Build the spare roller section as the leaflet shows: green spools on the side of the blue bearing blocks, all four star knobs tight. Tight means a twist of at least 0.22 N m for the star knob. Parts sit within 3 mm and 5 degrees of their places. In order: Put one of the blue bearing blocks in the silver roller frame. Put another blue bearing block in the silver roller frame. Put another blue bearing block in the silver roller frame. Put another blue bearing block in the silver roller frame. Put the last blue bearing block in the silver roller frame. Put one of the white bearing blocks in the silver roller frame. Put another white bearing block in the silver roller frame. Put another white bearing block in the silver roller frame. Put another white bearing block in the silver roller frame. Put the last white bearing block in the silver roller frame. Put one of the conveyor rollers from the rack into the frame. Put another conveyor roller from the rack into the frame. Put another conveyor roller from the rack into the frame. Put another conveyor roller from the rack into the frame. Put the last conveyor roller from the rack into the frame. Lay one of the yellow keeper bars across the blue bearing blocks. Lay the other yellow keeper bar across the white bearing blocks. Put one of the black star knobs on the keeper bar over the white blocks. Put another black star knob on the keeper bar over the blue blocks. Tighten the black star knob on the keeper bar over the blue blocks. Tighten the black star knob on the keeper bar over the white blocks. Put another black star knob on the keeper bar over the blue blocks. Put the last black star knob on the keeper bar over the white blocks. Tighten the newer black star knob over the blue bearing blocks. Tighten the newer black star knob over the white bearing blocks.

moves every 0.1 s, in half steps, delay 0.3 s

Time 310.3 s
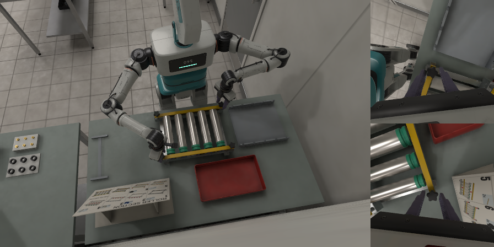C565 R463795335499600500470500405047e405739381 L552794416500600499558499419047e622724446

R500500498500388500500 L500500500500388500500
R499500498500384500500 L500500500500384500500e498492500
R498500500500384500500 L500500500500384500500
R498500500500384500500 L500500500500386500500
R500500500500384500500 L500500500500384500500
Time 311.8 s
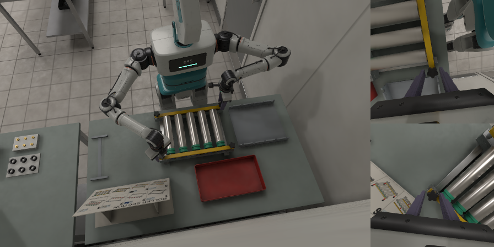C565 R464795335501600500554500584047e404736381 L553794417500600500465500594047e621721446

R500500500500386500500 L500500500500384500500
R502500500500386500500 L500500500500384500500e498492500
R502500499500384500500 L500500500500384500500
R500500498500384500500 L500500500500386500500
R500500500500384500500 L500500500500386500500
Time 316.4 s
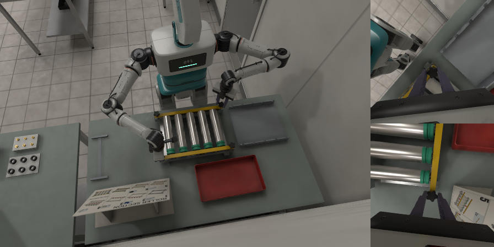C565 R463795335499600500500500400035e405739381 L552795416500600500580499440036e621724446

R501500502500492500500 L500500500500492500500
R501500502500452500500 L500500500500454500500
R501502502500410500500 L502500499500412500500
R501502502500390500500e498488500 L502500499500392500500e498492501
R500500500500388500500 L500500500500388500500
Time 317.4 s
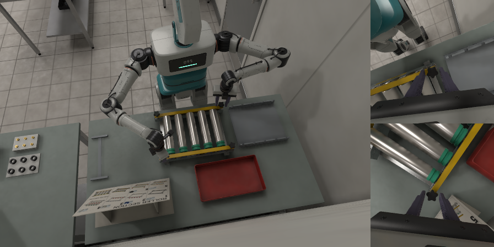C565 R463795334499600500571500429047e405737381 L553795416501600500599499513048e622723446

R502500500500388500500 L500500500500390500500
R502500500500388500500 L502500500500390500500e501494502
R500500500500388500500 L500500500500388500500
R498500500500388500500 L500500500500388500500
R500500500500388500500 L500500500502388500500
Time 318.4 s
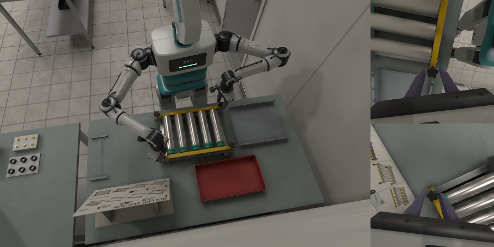C565 R464795335501600500523500597047e404736381 L553795417500600501437499578048e621721446

R500500498500388500460 L498500500500388500460
R500500500500388500460 L500500500500388500460
R500500500500396500460 L500500500500396500460
R500500500500434500460 L500500500500436500500
L500500500500478500464
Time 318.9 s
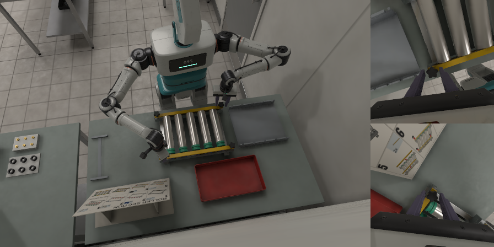C565 R463795335501600501426500567047e404735381 L552795417500600500401500484048e621720446

hold
hold
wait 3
R498500501500546502500 L500500500500544500500
R500500500500594502500e502494499 L500500500500588500500e498498500
R500500500502610500500 L498500500500604500500
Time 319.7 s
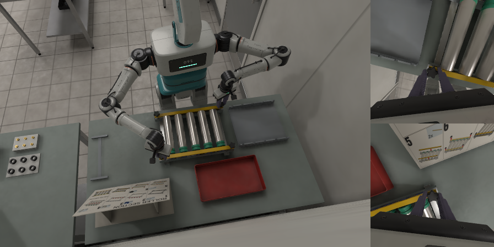C565 R464795335501600501406501533035e404735381 L552795417500600500415500447035e621720446

R500500500500612500500 L498500500500604500500
R500500500500612500500 L498500500500604500500
R500500500502610500500 L498500500500606500500e502500500
R500500498502610500500 L500500500500606500500
R500500498500610500500 L500500500500606500500
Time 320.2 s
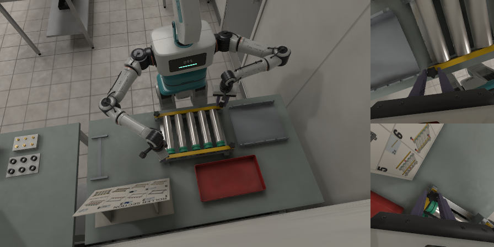C565 R464795335501600500464501593035e404735381 L552795417499600500403499526035e621721446

R500500500500610500500 L500500500500604500500
R498500500500610500500 L500500500500604500500e498496500
R498500500500610500500 L500500500500606500500
R498500500500610500500 L500500498500606500500
R498500500500612500500 L500500498500604500500
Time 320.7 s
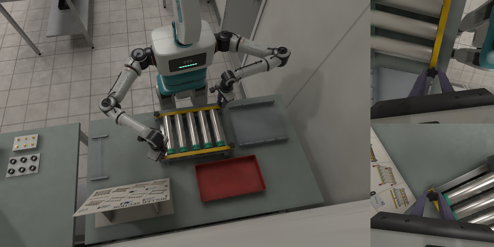C565 R464795335500600499562500578035e404736381 L553795417500600501469499595035e621721446

R500500500500612500500 L500500498500604500500
R500500500500610500500 L501500496500606500500e500500500
R500500500500610500500 L501500496500606500500
R500500500500610500500 L501500496500604500500
R500500500500606500500 L501500496500600500500
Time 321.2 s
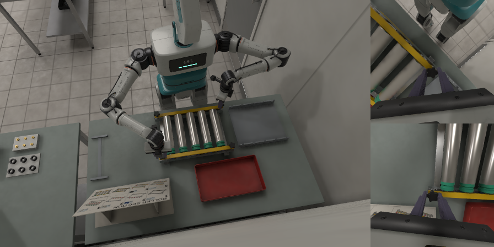C565 R463795335500600499599500486035e405738381 L553795417501600501563499578035e621723446

R500500500500588500500 L499500496500584500500e499496498
R500500500500566500500 L499500498500566500500
R500502500500550500500e498498501 L498500500500550500500
R500502500500540500500 L498500500500538500500
R500502500500526500500 L498498500500524500500
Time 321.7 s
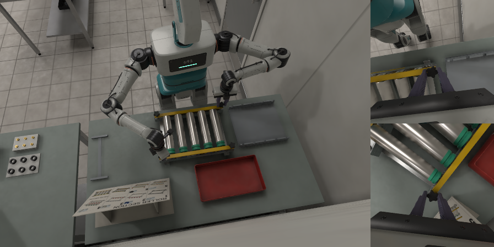C565 R463795335499600500554500416035e405739381 L553795416501600500600499507035e621723446

hold
hold
L500500500500516502500
L500500500500526502500
L500500500500520500500
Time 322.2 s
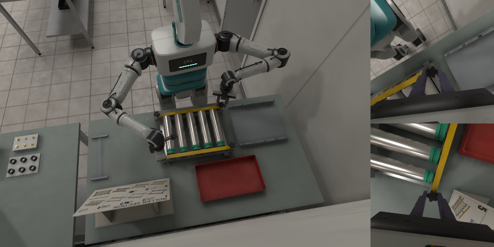C565 R463795335499600500528500404035e405738381 L553795416501600500598499478035e621723445

L500500500500510500500
hold
hold
R498500500500518500500
R498500500500530500500
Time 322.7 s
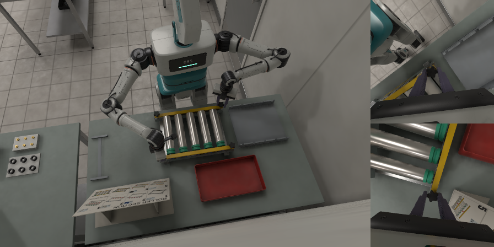C565 R463795335499600500527500404035e405738381 L552795416501600500594499467035e621723446

R498500500500524500500
hold
hold
R498500500500506500515 L500500502500502500516
hold
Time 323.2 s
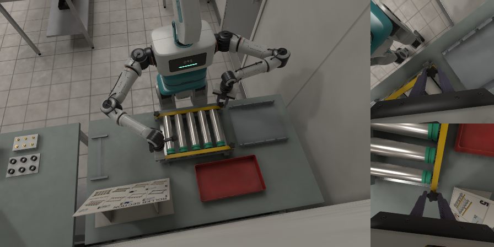C565 R463795335499600500516500401035e405739381 L552795416501600500594499467035e621723445

hold
hold
hold
hold
R502496500 L500496498
R500476502 L502478499
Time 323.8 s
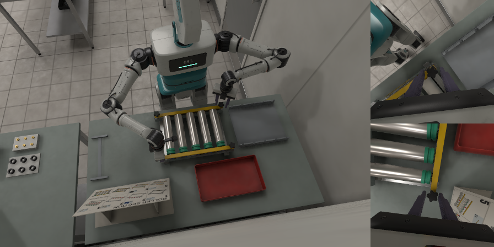C565 R463795335499600500514500401050e405739381 L552795416501600500594499466051e621723445

R490454506 L510458502
R464440512 L535444509
R439436520 L560436517
R425438527e440464532 L575436521
R423446528 L579444522
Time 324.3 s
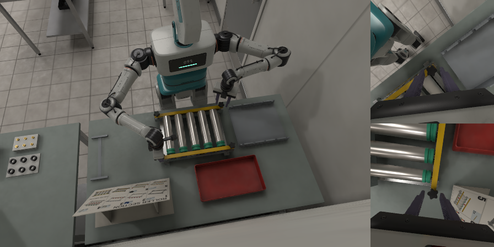C565 R461789336499600500513500401050e402735382 L554789416501600500594499466051e623720450

R434458523 L564458516
R453472515 L545472511
R476484504e486484513 L524486504
R491496502e498492501 L508496502
Re502498499
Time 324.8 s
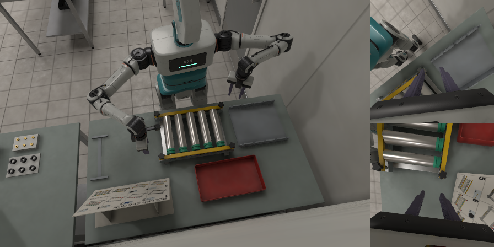C565 R443774342500600499513499401050e388729391 L572774421500600499594500466051e629720471

Le500494500
hold
hold
hold
hold
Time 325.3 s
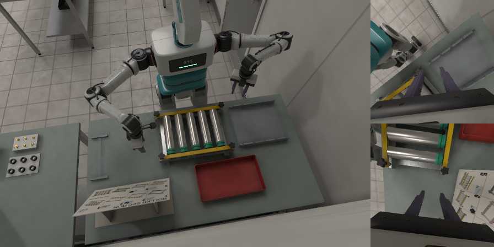C565 R440773342499600500513500401050e388727391 L574773422501600500594499466051e629719471

hold
hold
hold
hold
hold
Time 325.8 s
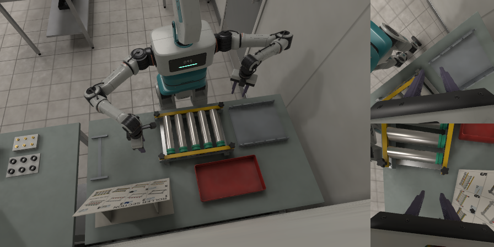C565 R440773342499600500513500401050e388727391 L574773422501600500594499466051e629720471

hold
hold
hold
hold
hold
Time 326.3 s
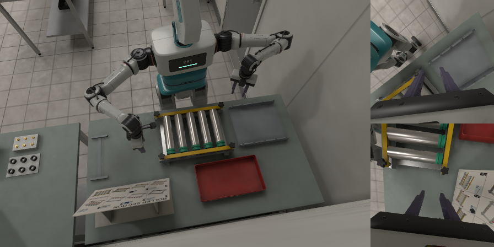C565 R441773342499600500513500401050e388727391 L574773422501600500594499466051e629720471

done
